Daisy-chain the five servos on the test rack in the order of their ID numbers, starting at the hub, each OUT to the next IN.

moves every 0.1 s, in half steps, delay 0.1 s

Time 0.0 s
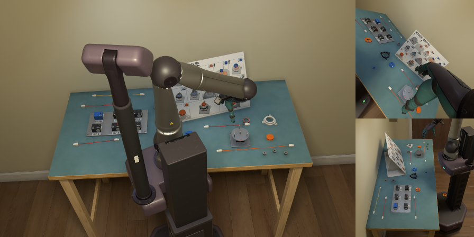C546 R530775528500600500461500592096t515488623i521606624m504606625r487607622l472604602e476676475

hold
Rm500498500
Ri498500500m500481499r500489501l500498501
Ri496500500m500456485r500458494l502476507
Ri495500500m502444462r502436467l506446496
Rm502457456r503448447l507438468
Ri498500500m502481468r502475456l504461454
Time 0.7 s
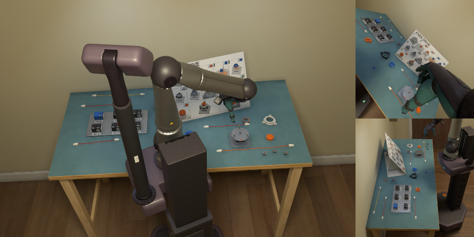C546 R530775528500600500461500592077t515488623i517605624m505553601r488551604l476564606e476676475

Rl502488462
Rm500499494
Rm500500495r500501495l501500494
Rl500500498 B499504495
B498514482
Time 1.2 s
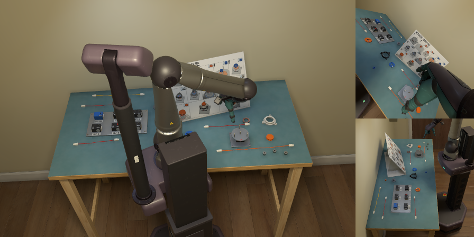C546 R530775528500600500461500592072t515488623i516605624m506543575r490540569l479539560e476676475

B496527465
B494540449
B493550437
B492555430
B493555429
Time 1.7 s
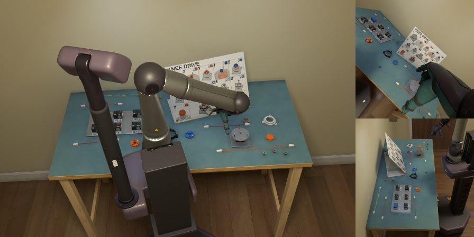C546 R523775510500600500477500597072t515488623i516605624m506544574r490540567l478539560e463676468

B493552433
B494544442
B495533456
B497520473
hold
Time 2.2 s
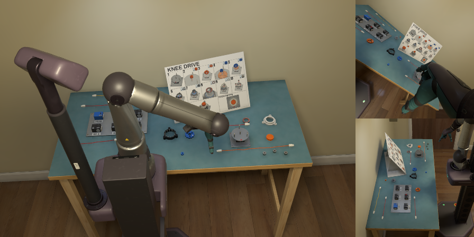C546 R510775489500600500497500600072t515488623i516605624m506544574r490540567l478539560e443676459

hold
hold
hold
hold
R490498507500500496500t500503501i500497501
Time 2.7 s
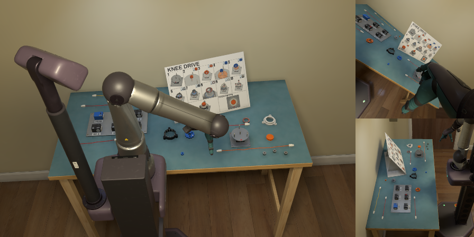C546 R511775488500600500498500600072t515488623i516605624m506544574r490540567l478539560e441676458

R485498517501502490500t500512501i499489501
R472506533501504486500i499489501
R460514546501504484500t500512500i500487497
R443524561503504486500t500509496i500488489
R432530575503504486500t500511490i501486483
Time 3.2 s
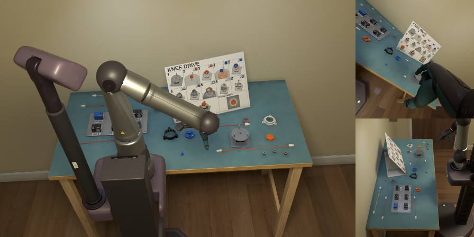C546 R506776494507600500499500600050t515501624i515590624m506544574r490540567l478539560e434677473

R424534584503504486500t501512483i501489486
R419536588501504486500t500509486i501490493
R415538590501502486500t501511491i501490498
R415538590503502486500t501511497i501494500
R415540592503502484500t501510499i501494500e361572517
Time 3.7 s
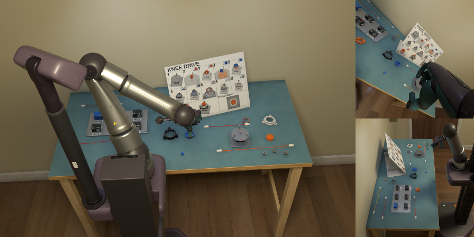C546 R492783510517599500502500600027t516517608i516573608m506544574r490540567l478539560e413686497

R415540590503504486500t500500499i501498499r500500499e358578497
R415540592503504486500t500504498i501492497m500500498r500500497l501500498
R415538590503504486500t500499500i500499500m501500500r500500499l501500500
R415538592503504486500t500502501
R415538592503504486500t500500501i500500501m500500501r500500501l500500501
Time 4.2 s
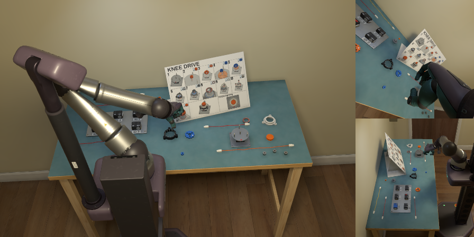C546 R474791529527596500504499600013t517526606i518565606m506544573r490540565l479539559e384703498

R415538592503504486500t500507498i501492497m500500498r500500498l500500498
R415540592503502486500t500502499i500498499m499500500r500500501l500499500
R415540592501502486500i499502501r500500501l500500501
R415540592501502486500t500498501i499505502
R415538592501504486500m500500501
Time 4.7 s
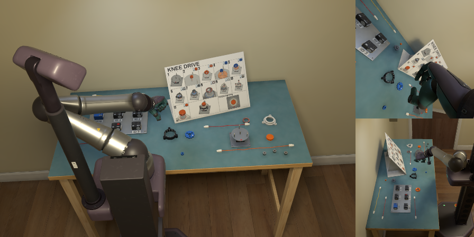C546 R455800551538592500507498600011t517528606i518565607m506543574r490540566l479539560e365721487

R415538592503504486500
R417538592503504486500e473554487
R415538592501504486500e470572496
R417538592501504486500e466600502
R415538592501504486500e466624504
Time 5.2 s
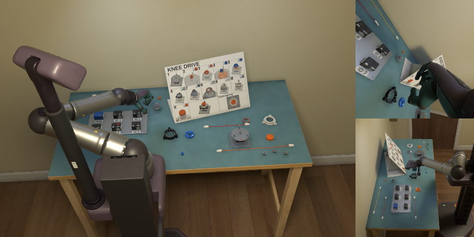C546 R438808571548588498509497600012t517527606i517566608m506543574r490540566l478539560e358733482

R417538592501504486500e470640506
R417540592501504486500e483640517
R419538590501504486500
R419540590501504486500
R417538590501504486500e514610539
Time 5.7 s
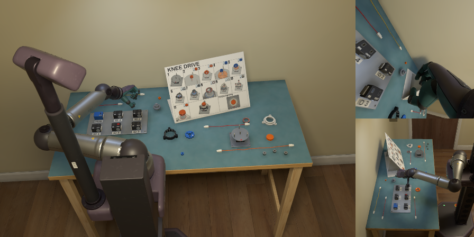C546 R421816591557582497512496599012t517527606i517566608m506543574r490540566l478539560e353760485

R417538590501504486500e522598547
R417538592501504488500e531588560
R419538590501504488500
R424538586501504488500
R430538577501504486500
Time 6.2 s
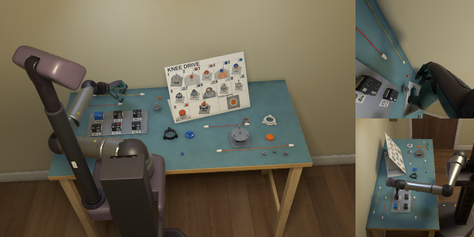C546 R403824610565576495514495599012t517527606i517566608m506543574r490540566l478539560e358780496

R443538561501504486500e540520572
R456536548501502486500
R472532531499502486500
R485526515499502488500e526512537
R496520504501502490500e515506523
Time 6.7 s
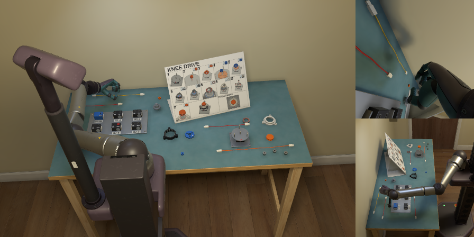C546 R393831622573568492516494598012t517527606i517566608m506543574r490540566l478539560e366785510

R498512500500502494500e509498512
R502506498
hold
hold
hold
hold
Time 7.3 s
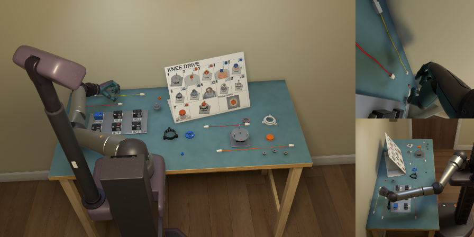C546 R393834622575565491517493598012t517527606i517566608m506543574r490540566l478539560e368786513

hold
hold
R504496496
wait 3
R502506500500496500500
R502518502502492502500e496500494
R502534504502488504500e496502492
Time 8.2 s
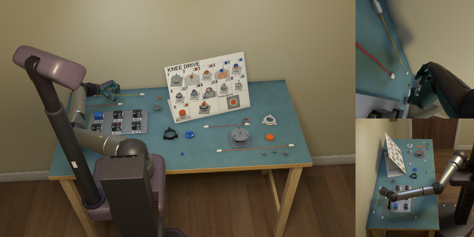C546 R393834622575565492517493598012t517527606i517566608m506543574r490540566l478539560e368786512

R502546504502486504500e496500496
R500552506500486504500e502504498
R500556506500486504500e502502502
R500552506500486504500e502498502
R502548504500486504500e502500500
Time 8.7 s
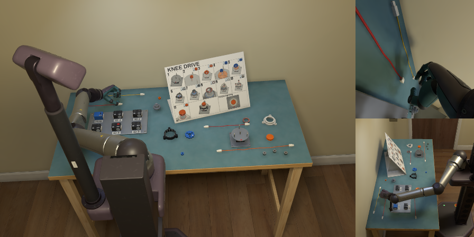C546 R393844624574567499507493600012t517527606i517566608m506543574r490540566l478539560e367786511

R502536502502486504500e498498496
R502530500502486504500e496498494
R502522498
R500518498500494502500
hold
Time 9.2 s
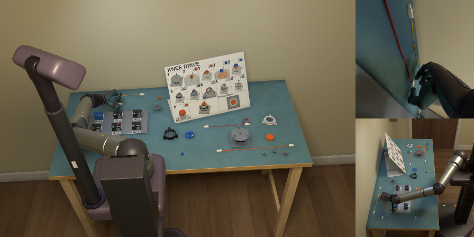C546 R393852625572569506498493600012t517527606i517566608m506543574r490540566l478539560e367786511

hold
Rt501500500
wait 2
R502504498t502499501
R502508498
hold
Rt503499501
Rt504499501
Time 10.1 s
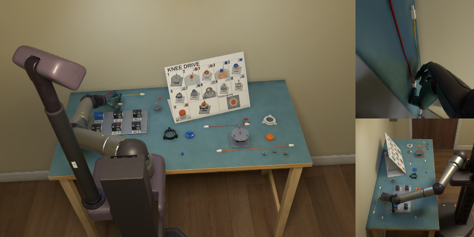C546 R392853625572569507497493600012t515528606i517566608m506543574r490540566l478539560e367786511

Rt505499502
hold
Rt506499502
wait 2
R504504498t507499502
Rt504504501i500495500
R502502496t502504501
R502504496i501495500
Rt502504500i501495500
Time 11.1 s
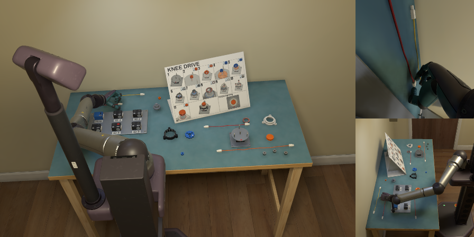C546 R392853625572569506497494600009t516529606i518563608m506543574r490540566l478539560e367786511

Ri501495500
Ri501495500
Rt501503500i500495500
Rt501503500i500494499
Rt501504500
Rt501502499i501496498r500500499l500500499
Rt502508495i502491494m500500497r500500497l501500497
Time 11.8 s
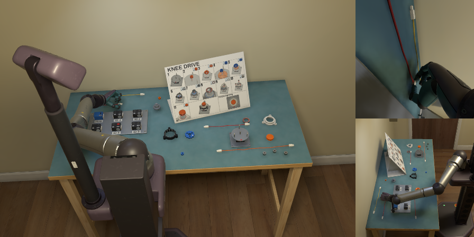C546 R392853625572569507497493600002t517534606i518558609m506543574r490540566l478539560e367786511

Rt502514492i503485490
Rt502515492i503484490m500500497r500500497
Rt502516492i503483490m500500497r500500497l501500497
Rm500500497
Rm500500497r500500497
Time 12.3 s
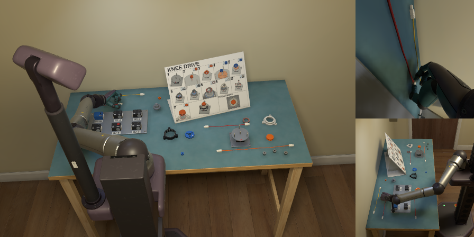C546 R392853625572569507497493600001t517535606i519557608m506543571r490540563l479539557e367786511

Rm500500497r500500497l500500498
hold
Rt503516491m500500497r500501497l500501498
R502502496
R502496496m500500497l500501498
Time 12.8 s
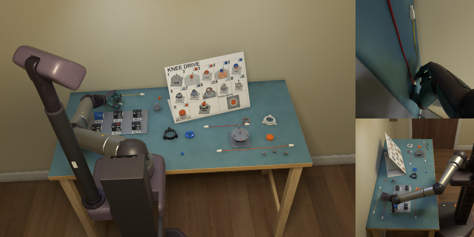C546 R392853625572569507497493600001t517535606i519557608m506543567r490540559l479539554e367786511

R502488496
R502480496i503483489m500501498r500501499l500501499
R502468498500502502500t502515492i502485490
R500458498500506508500t502510495i502489493m500501499r500501499l500501499
R500452498499514518500t501507496i501492495m500501499r499501499l500501499
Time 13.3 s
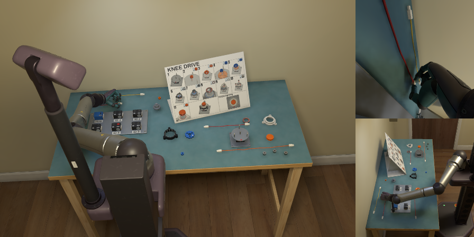C546 R392850625572569506498493600001t517534606i519557609m506544563r490541557l478541551e366784510

R498448498501520526500
R496448498502526532500r499501499
R494448498502528534500
R494448498504530536500
R492448498504528536500
